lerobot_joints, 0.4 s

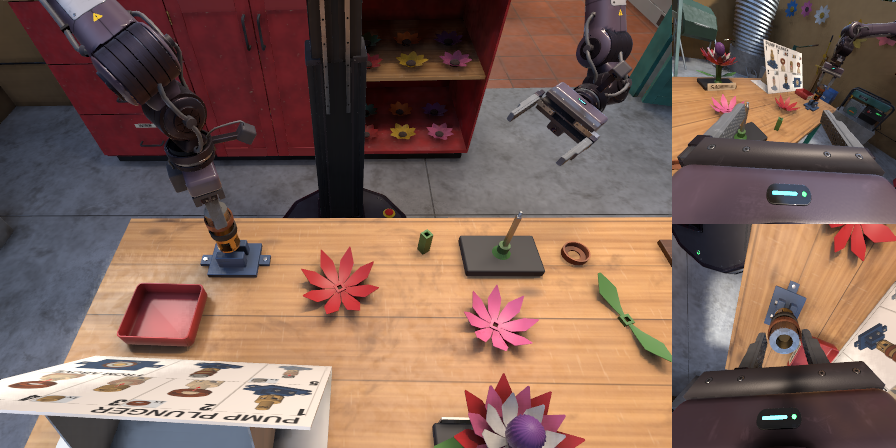R joints 66 49 -95 91 -67 -16 -161, 450 -247 161, 0 0 -100, 93 36 0, 50. L joints -25 65 -25 77 5 68 -125, 366 348 208, 55 -83 -7, -80 -55 26, 110. Torso joints 901. Base. Camera 927 -45 678, -64 1 -77, 6 100 -4
{"right_j1.pos": 66.3, "right_j2.pos": 49.1, "right_j3.pos": -94.7, "right_j4.pos": 91.1, "right_j5.pos": -67.1, "right_j6.pos": -15.8, "right_j7.pos": -161.4, "right_grip.pos": 45, "left_j1.pos": -24.5, "left_j2.pos": 64.6, "left_j3.pos": -25.0, "left_j4.pos": 77.5, "left_j5.pos": 5.4, "left_j6.pos": 67.9, "left_j7.pos": -125.3, "left_grip.pos": 100, "t1.pos": 900.7, "forward.pos": 0.0, "left.pos": 0.0, "turn_left.pos": 0.0}

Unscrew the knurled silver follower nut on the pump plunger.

{"right_j1.pos": 63.7, "right_j2.pos": 49.2, "right_j3.pos": -91.0, "right_j4.pos": 90.6, "right_j5.pos": -68.6, "right_j6.pos": -17.2, "right_j7.pos": -139.6, "right_grip.pos": 45, "left_j1.pos": -24.5, "left_j2.pos": 64.6, "left_j3.pos": -25.0, "left_j4.pos": 77.5, "left_j5.pos": 5.4, "left_j6.pos": 67.9, "left_j7.pos": -125.3, "left_grip.pos": 100, "t1.pos": 900.7, "forward.pos": 0.0, "left.pos": 0.0, "turn_left.pos": 0.0}
